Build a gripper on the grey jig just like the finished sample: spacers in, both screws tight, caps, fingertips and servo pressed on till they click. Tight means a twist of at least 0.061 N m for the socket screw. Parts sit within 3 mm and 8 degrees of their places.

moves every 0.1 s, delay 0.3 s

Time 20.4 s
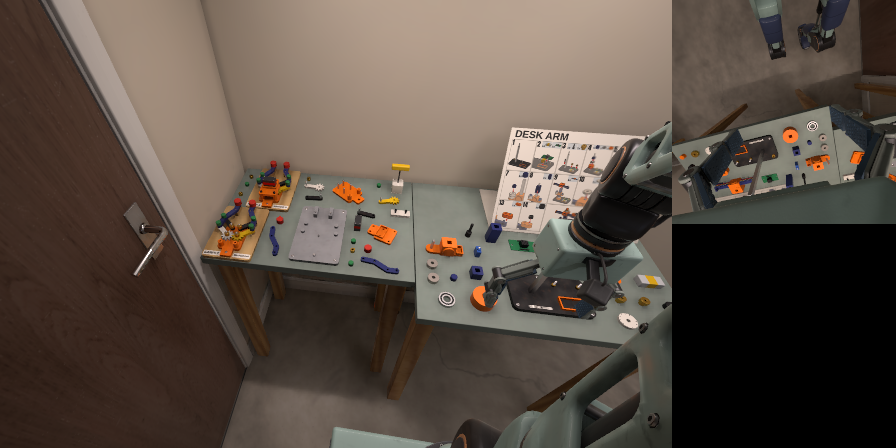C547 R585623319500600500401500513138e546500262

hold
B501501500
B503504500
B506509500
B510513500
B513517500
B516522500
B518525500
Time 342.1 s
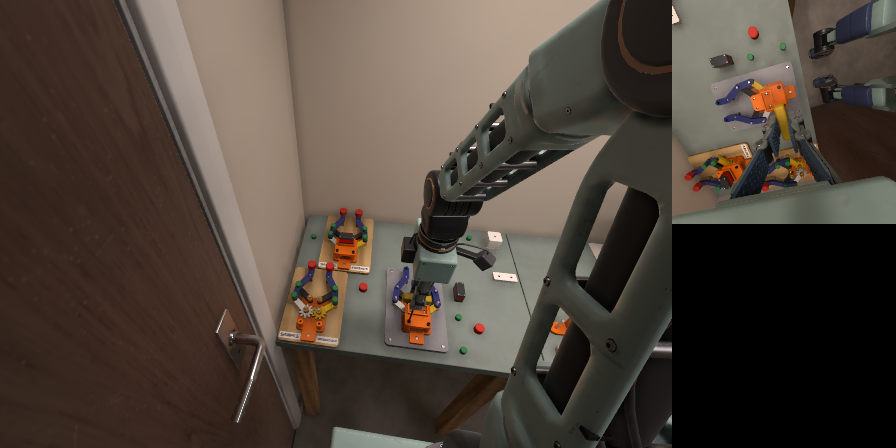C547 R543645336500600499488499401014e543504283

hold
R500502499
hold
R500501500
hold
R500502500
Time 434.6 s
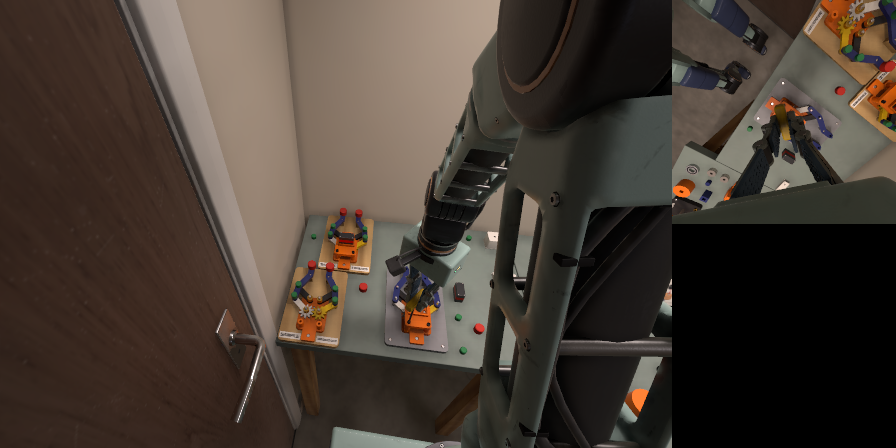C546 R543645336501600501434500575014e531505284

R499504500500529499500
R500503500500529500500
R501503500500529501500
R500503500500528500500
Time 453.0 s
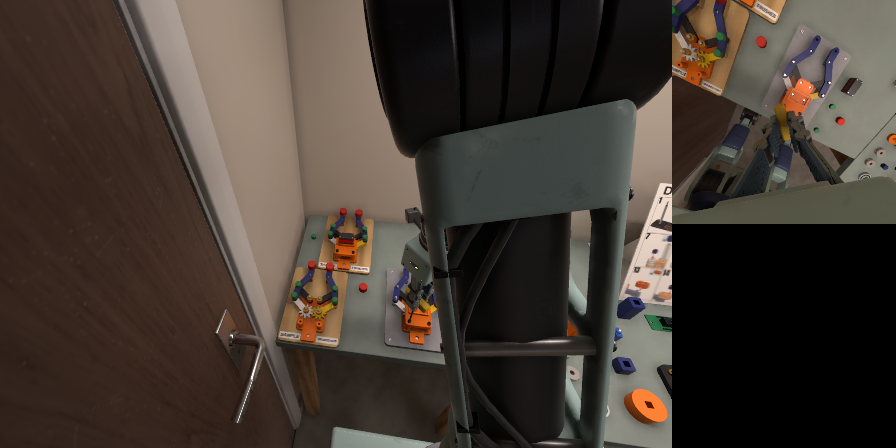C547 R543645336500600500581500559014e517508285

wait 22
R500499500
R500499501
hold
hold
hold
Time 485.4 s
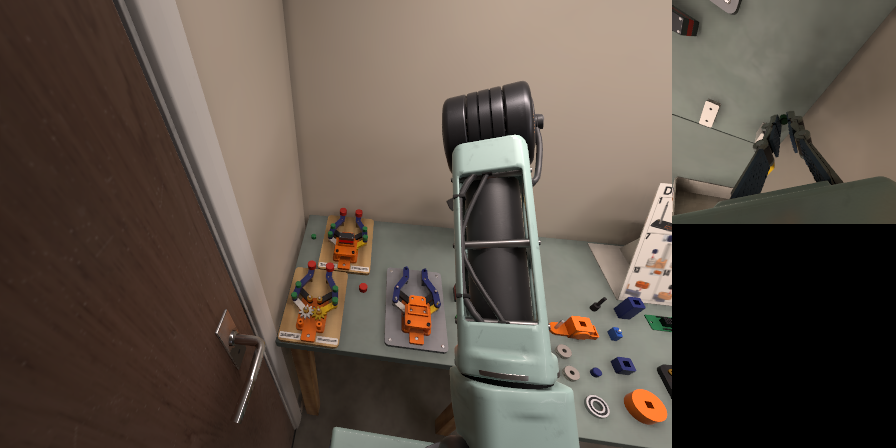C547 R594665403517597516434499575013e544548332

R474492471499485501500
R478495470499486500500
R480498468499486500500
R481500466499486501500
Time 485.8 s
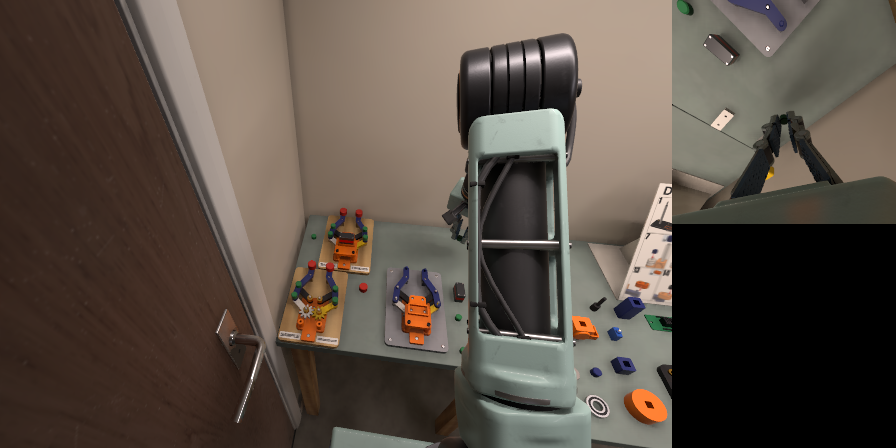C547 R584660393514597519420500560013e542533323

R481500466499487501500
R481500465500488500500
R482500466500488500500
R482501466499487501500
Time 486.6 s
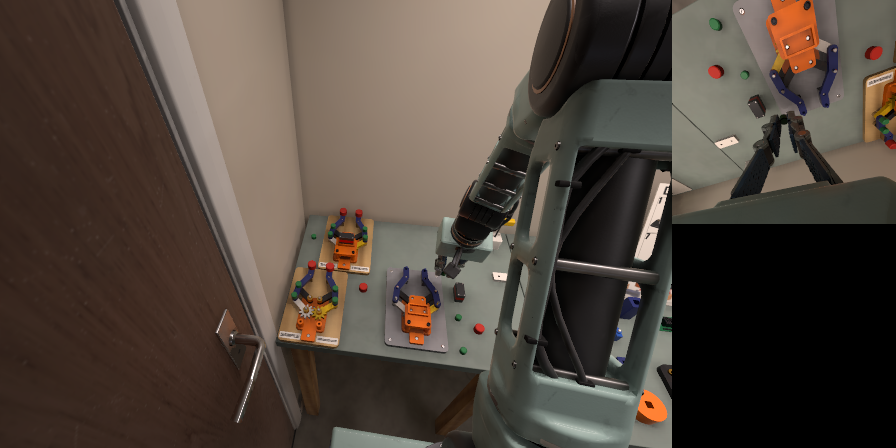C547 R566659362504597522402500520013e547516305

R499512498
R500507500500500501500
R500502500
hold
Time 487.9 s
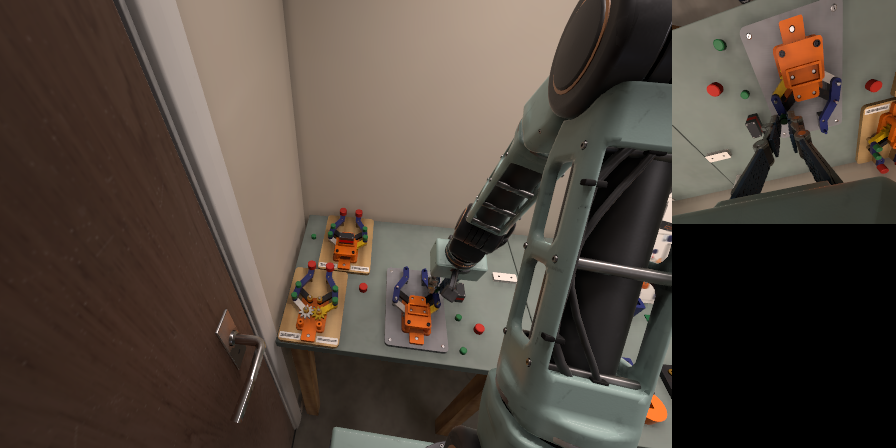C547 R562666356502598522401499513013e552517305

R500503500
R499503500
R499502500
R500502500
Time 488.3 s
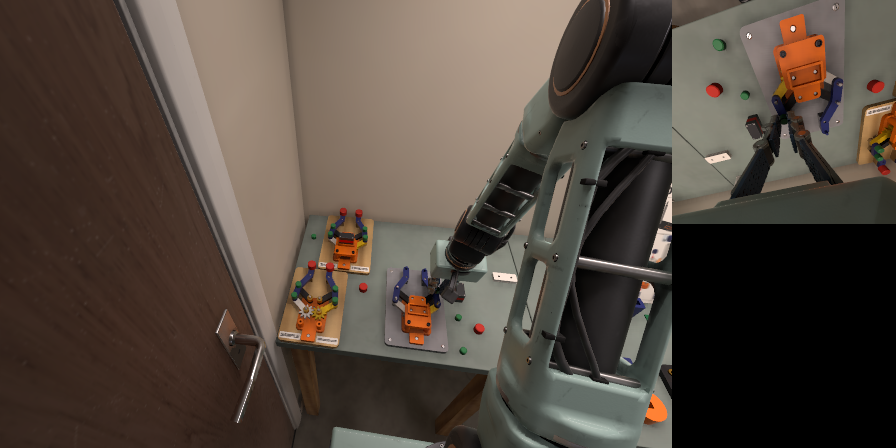C547 R563667356502598522401499513013e553518306

hold
R500501500
R500501500
hold
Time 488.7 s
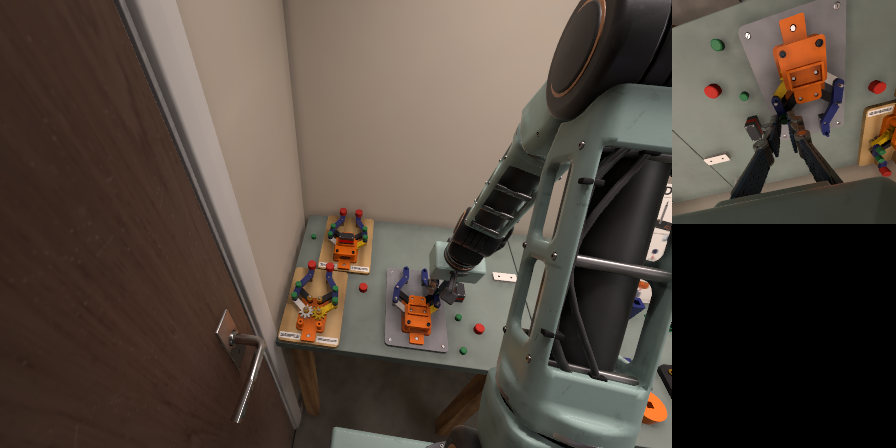C547 R563668356502598522401499513013e553519307

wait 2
R500501500
hold
R500501500
R500502500
hold
R499503500
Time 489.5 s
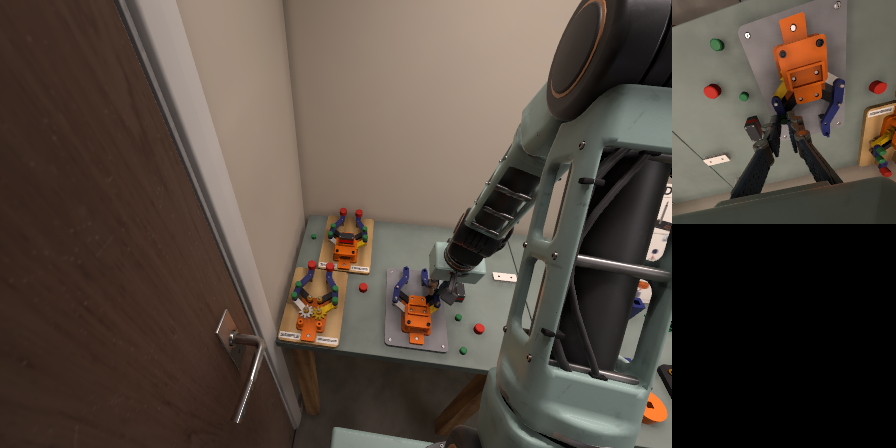C547 R563668356502597522401499513013e553519307

hold
R500503499
R500504499
hold
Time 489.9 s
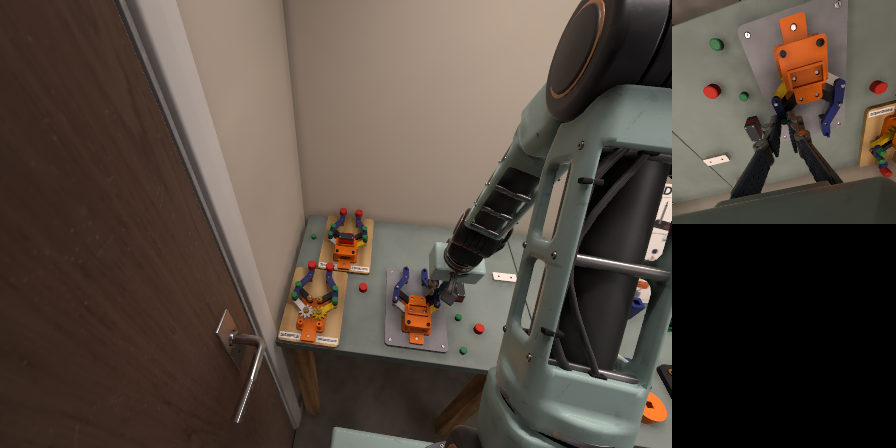C546 R563668356502597522401499513013e553519308

R499505500
hold
R499506499
hold
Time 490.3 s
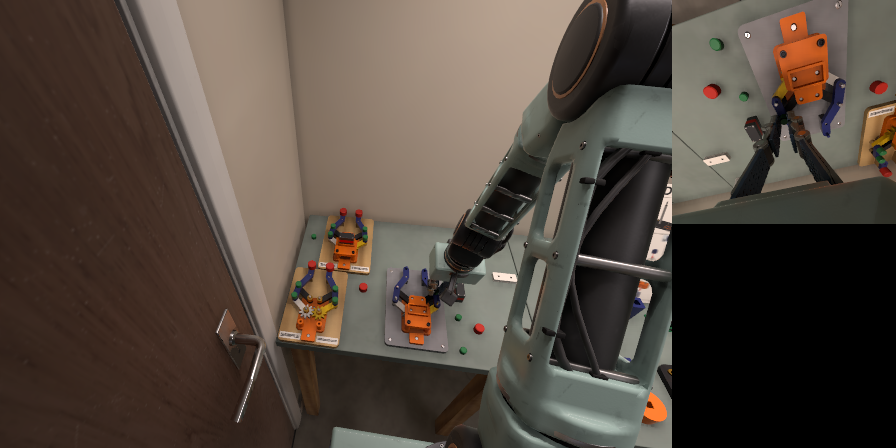C546 R563668356502597523401499513013e554519308

hold
R500507499499500500500
hold
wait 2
R499506500
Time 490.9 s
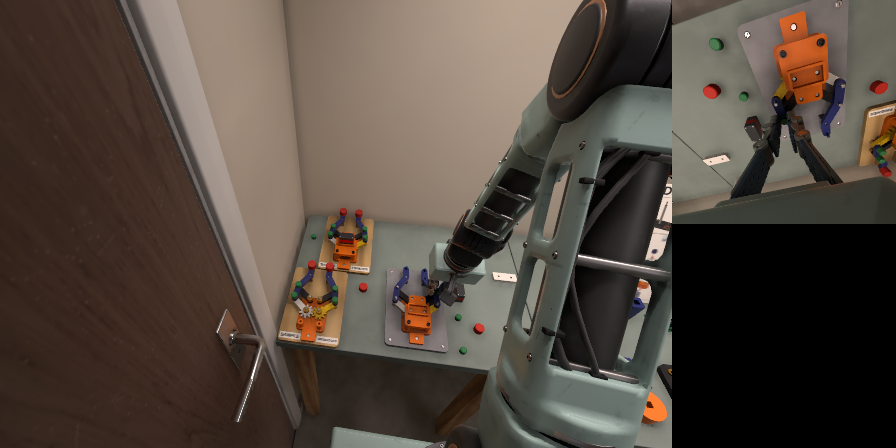C546 R563668357503597523401500513013e554519308

R499505500
R500504499
R500503499
R500502499
R500501499
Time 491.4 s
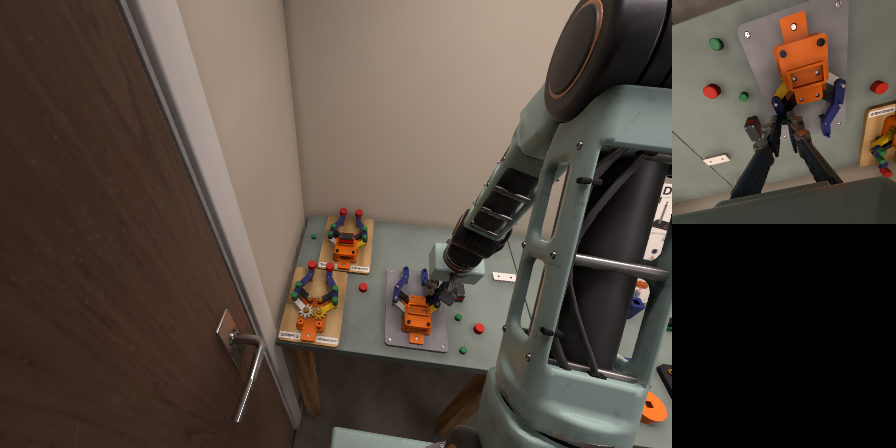C546 R563668357503597523401500513013e553519308

R500500499
R500499500
hold
hold
R500499500
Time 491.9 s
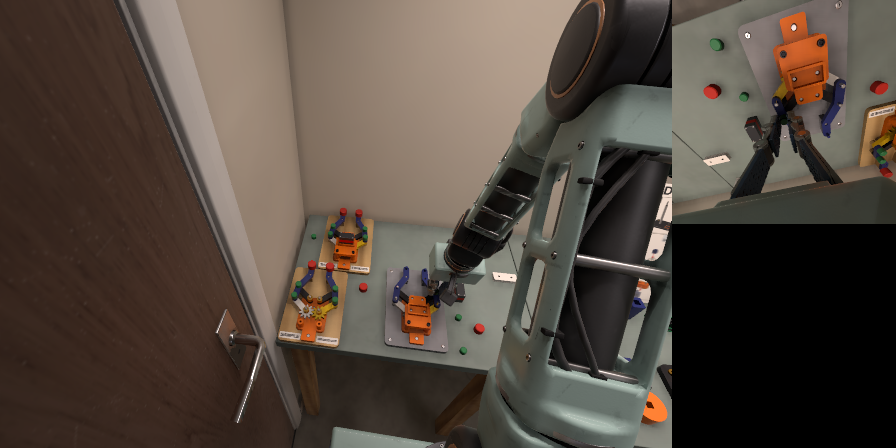C547 R563668356503597522401500513013e553519307

hold
hold
hold
hold
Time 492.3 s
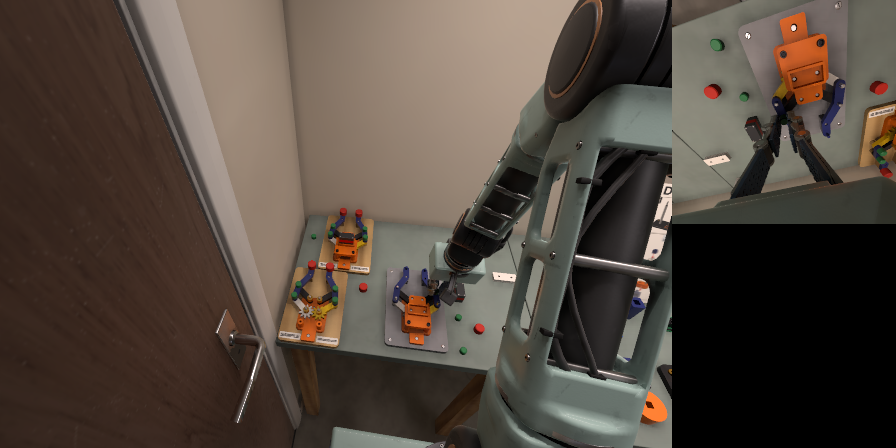C547 R563668356503597522401500513013e553519307

hold
hold
R500500500
R500501500500500500514
R500501500500500500507
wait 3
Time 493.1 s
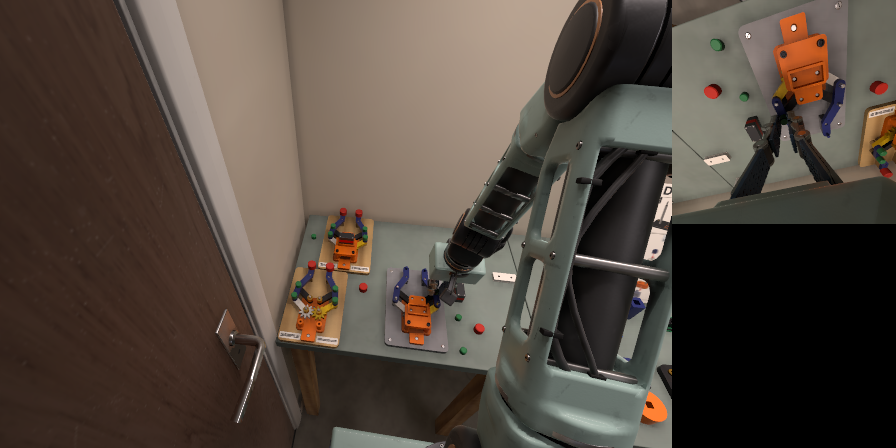C547 R563668356503597522401500513013e553519307

hold
R500494499
R501488498499500500504
R507487491496500501500
R515490485492500501500
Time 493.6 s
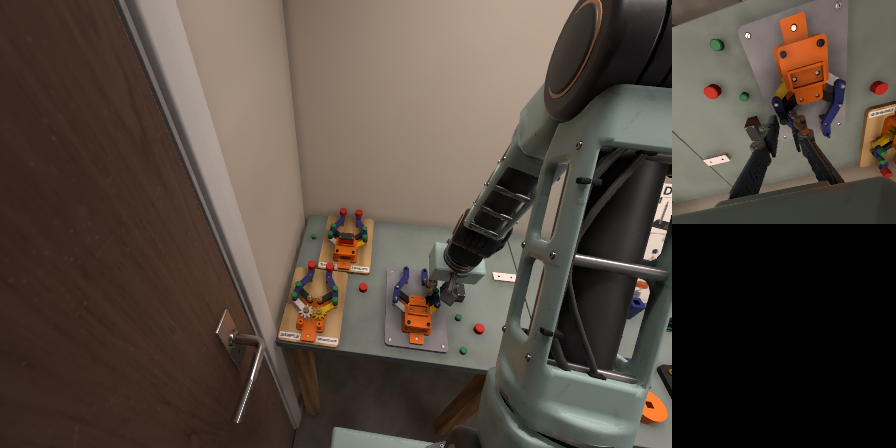C547 R563668356503597522401500513020e553519307

R523497480489500501500
R525503478488500502500
R522513480489500502500
R516521486492500501500
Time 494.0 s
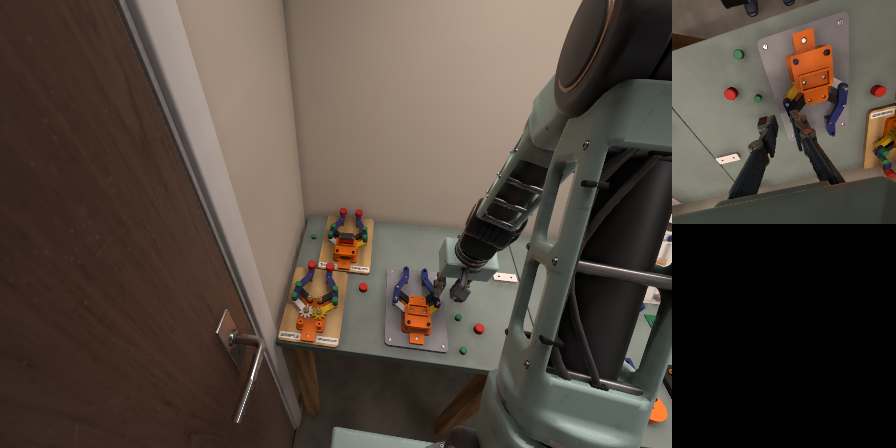C547 R566664352502599516401500513024e551516304

R508524494496500500503
R502523499499500500503
R500519500500500500496
R500513500
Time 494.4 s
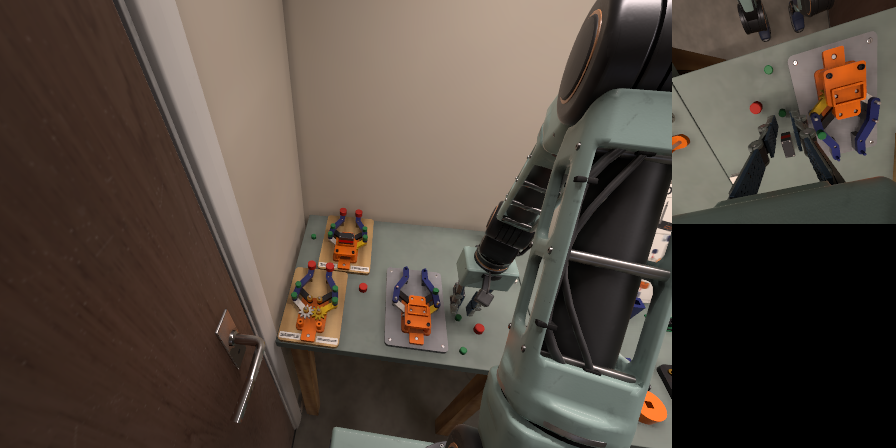C547 R576670344499600500401499513025e556520308

R500506500
hold
hold
R500500500
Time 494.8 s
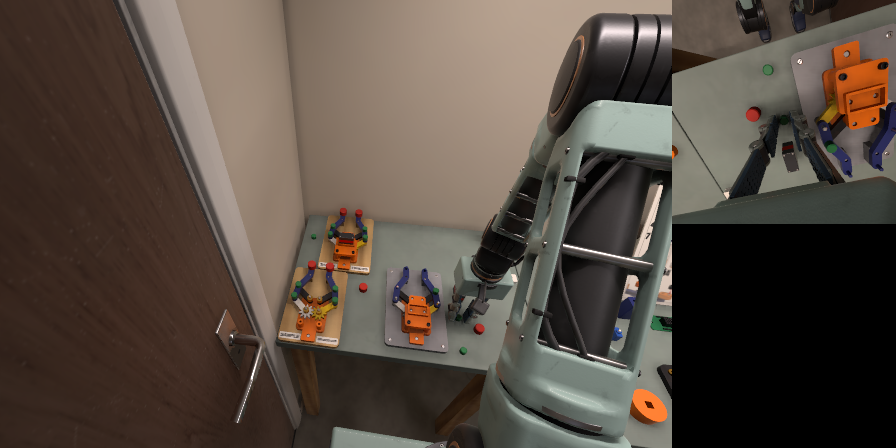C547 R576677344499600500401499513023e559526314

hold
hold
R500500500500500500485
hold
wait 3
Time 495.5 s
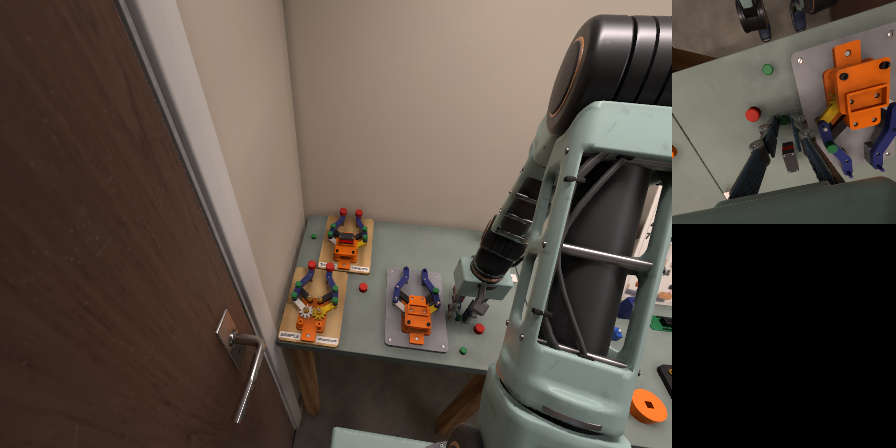C547 R576677344499600500401499513019e559526314

hold
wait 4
R500494500
R500486500
R500477500
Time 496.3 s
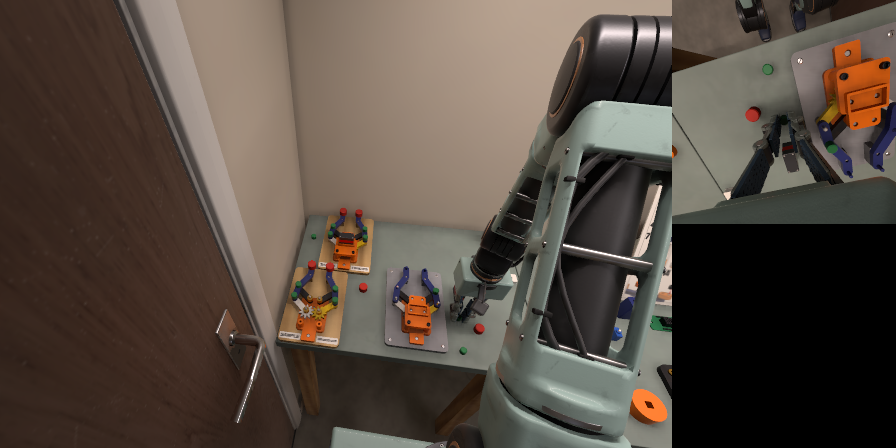C547 R576677344499600500401499513014e559526314

R497472500
R487476505e479486489
R477485510
R473493513
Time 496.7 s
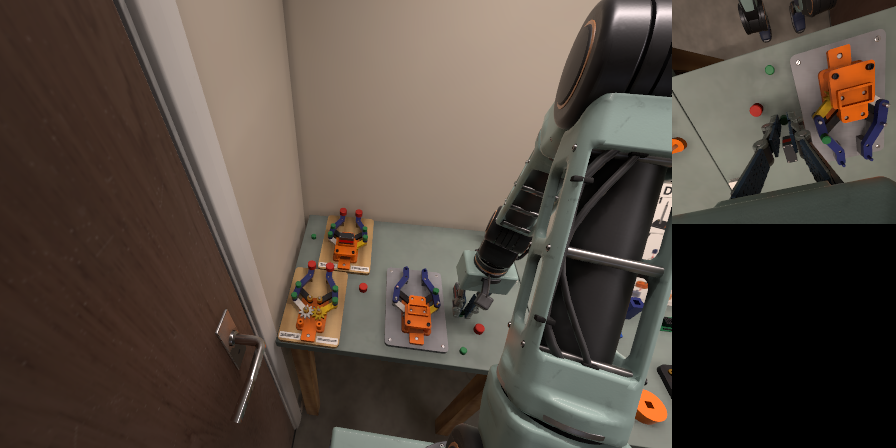C547 R576670344499600500401499513014e557522310

R476499510
R484504506500500500500
R491506503
R496505501
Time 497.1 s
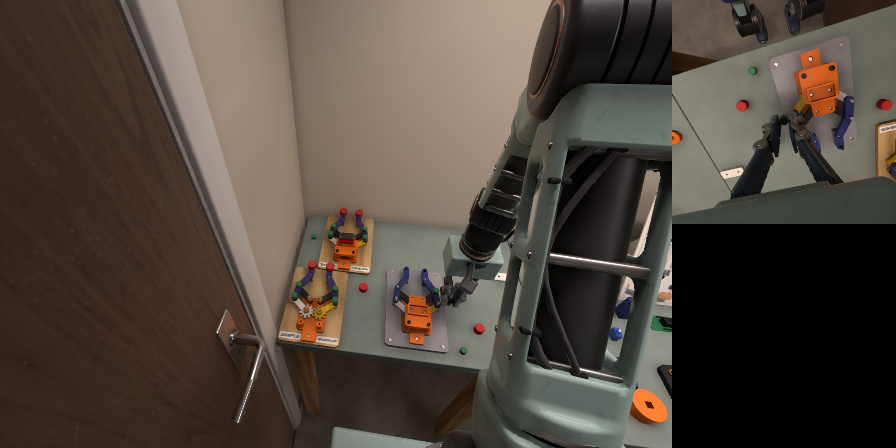C547 R566664348500600500401500513014e548518307

hold
R500500500
hold
hold
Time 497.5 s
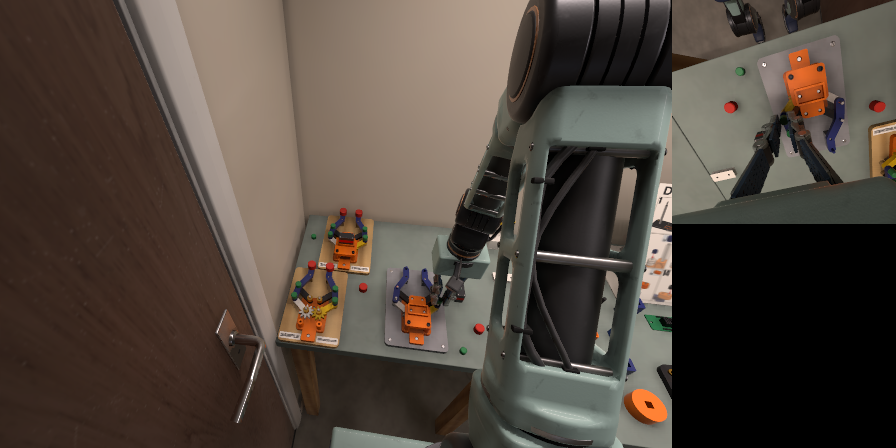C547 R563666349500600500401500513014e545519309

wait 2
R500501500
R500502500
R500503500
R500503500
R500503500
hold
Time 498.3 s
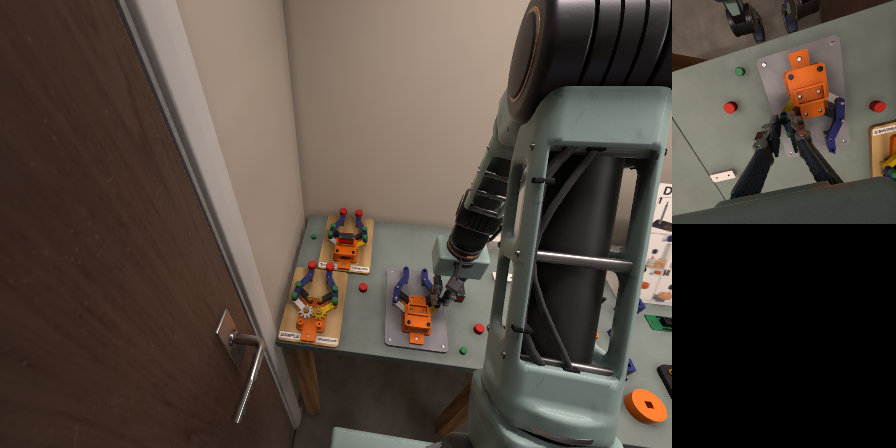C547 R563666349500600500401500513014e546520310

R500502499
R500502499
R500502500
hold
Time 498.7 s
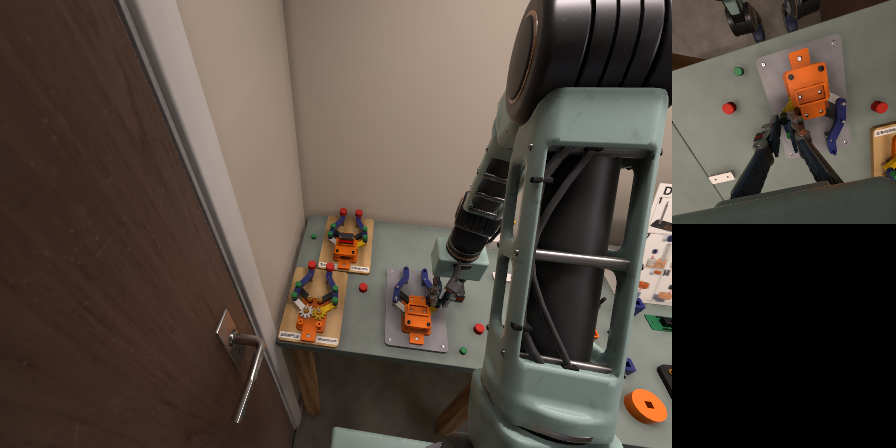C547 R563667349500600500401500513014e546520310

R500501500
hold
hold
hold
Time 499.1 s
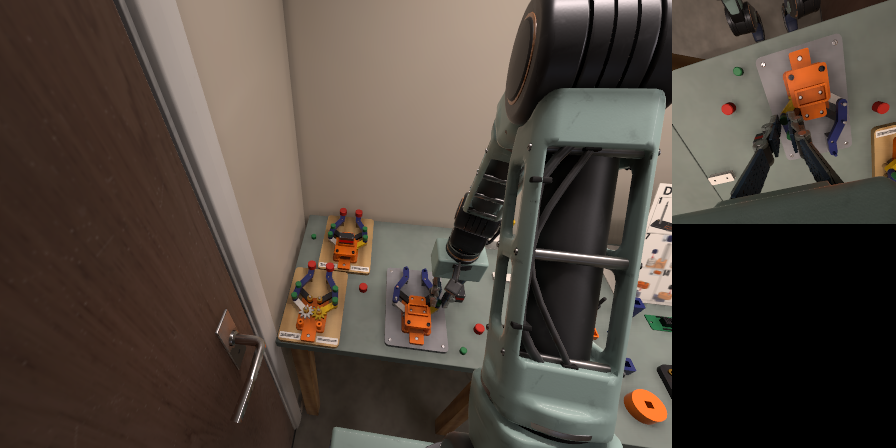C547 R563668349500600500401500513014e546521311

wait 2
R500501500
R500502500
R500503500
hold
R500503500
R500504500
R500505500
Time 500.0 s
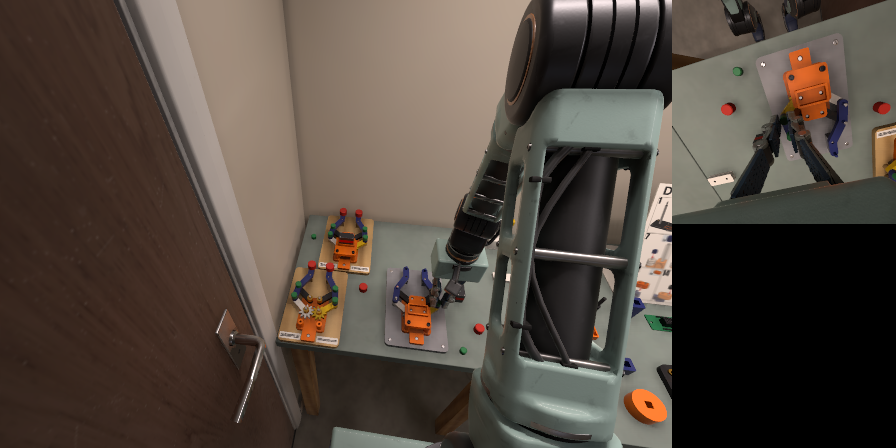C547 R563669349500600500401500513014e546521311

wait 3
R500504500
R500503500
R500501500
R500500500
R500499500
R500498499
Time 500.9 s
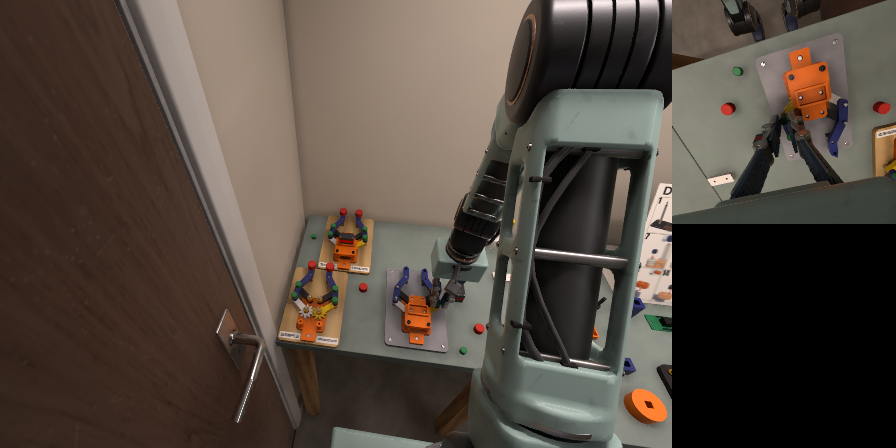C547 R563669349500600500401500513014e546521311

hold
R500499500
hold
hold
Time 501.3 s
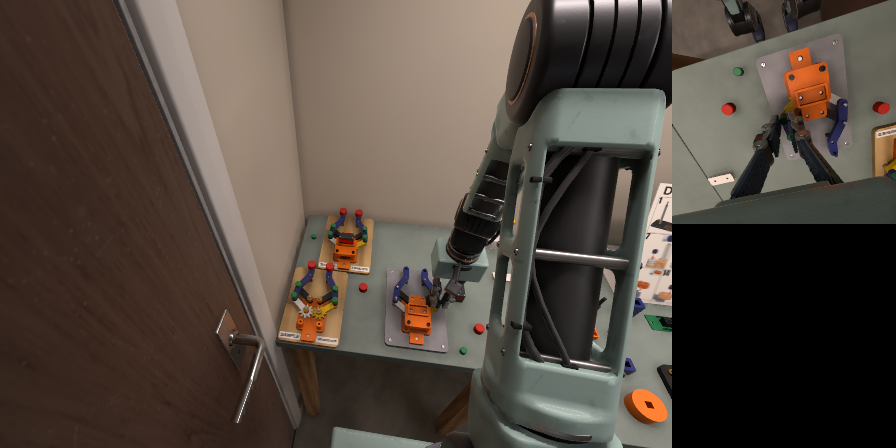C547 R563668349500600500401500513014e546521311

hold
R500500500
R500501500500500500514
R500501500500500500506
hold
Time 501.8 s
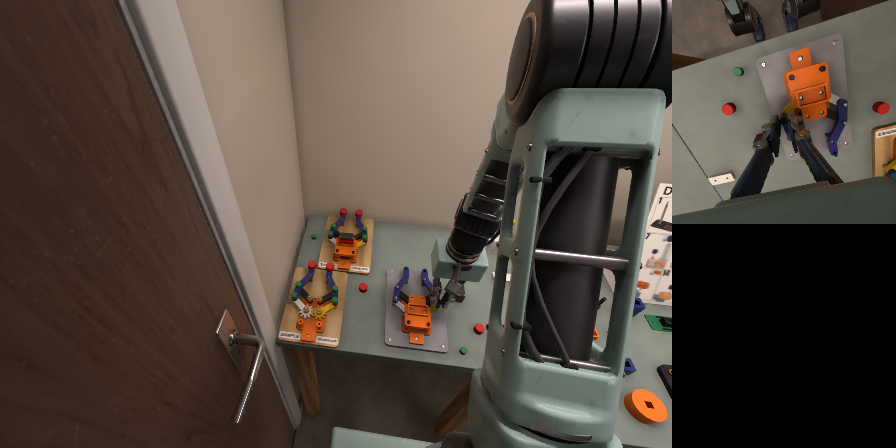C547 R563668349500600500401500513014e546521311

hold
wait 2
R500493500
R501487498
R503486490
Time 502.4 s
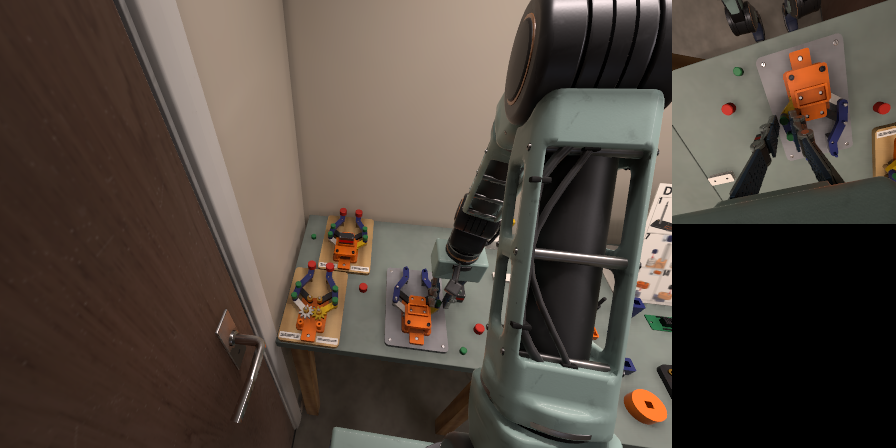C547 R563669349500600500401500513020e546521311

R507489482500500500505
R512496473
R514501467500500500503
R515503464
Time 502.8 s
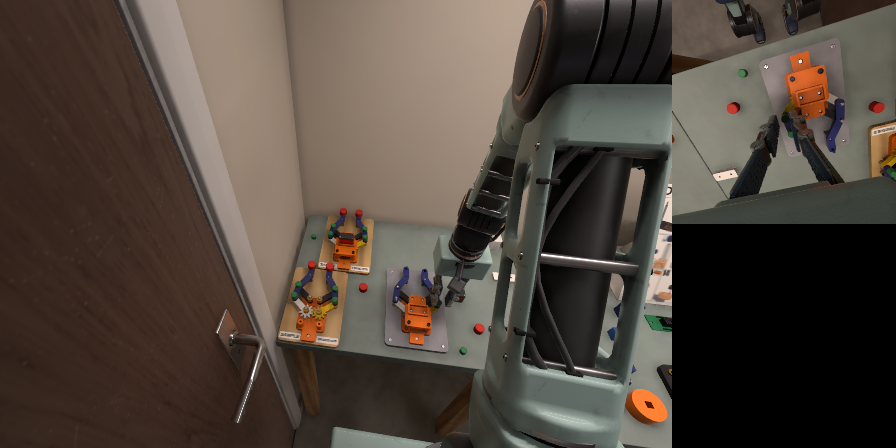C547 R563664347500600500401500513020e546518307

R515505465
R513512469
R509518477
R505523487
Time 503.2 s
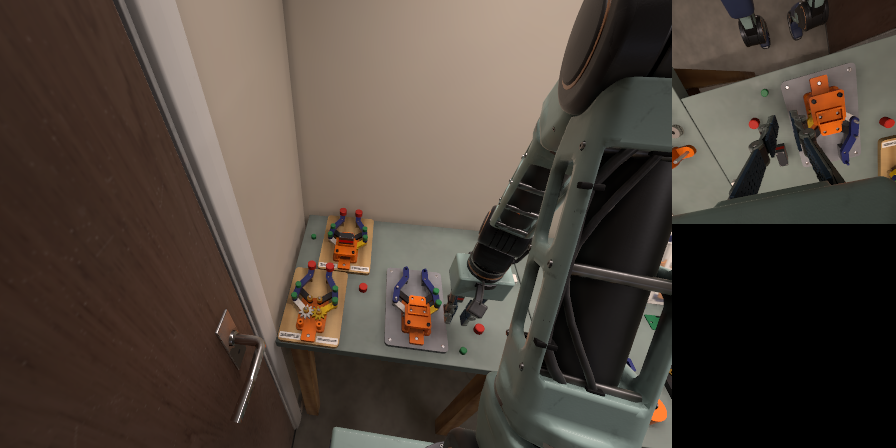C547 R568663336500600500401500513023e551514301

R501523496
R500520500
R500514501
R500507500
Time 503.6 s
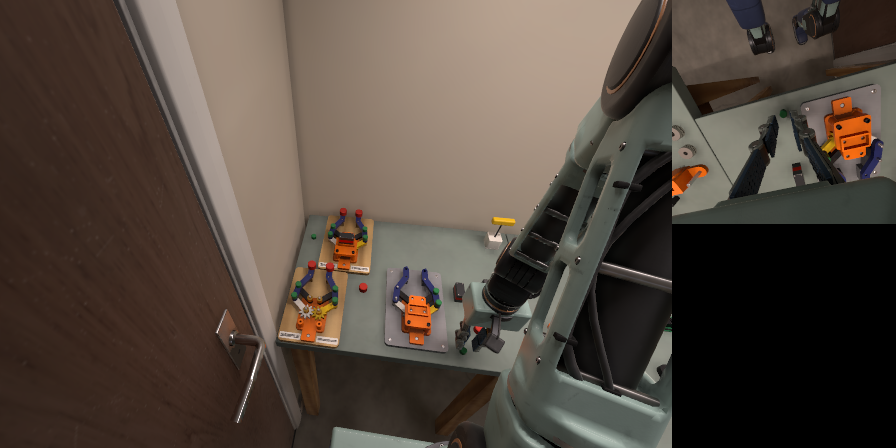C547 R573671324500600500401500513023e559517302

hold
hold
hold
hold
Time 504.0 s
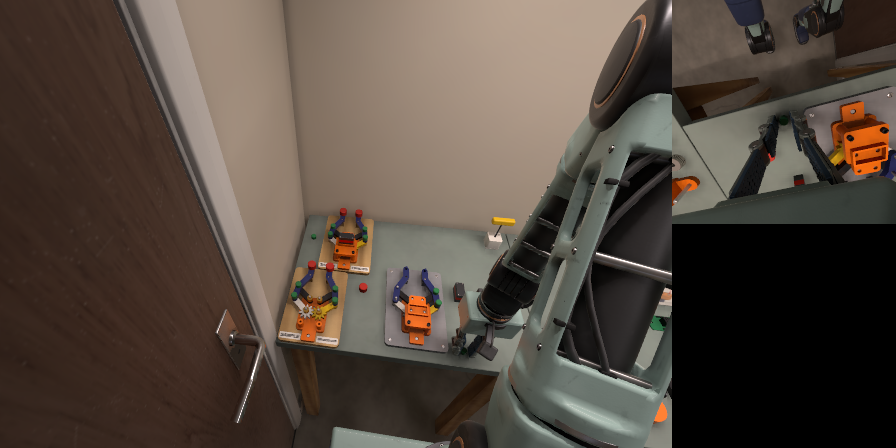C547 R573677324500600500401500513023e563522307

R500500500500500500485
hold
hold
hold
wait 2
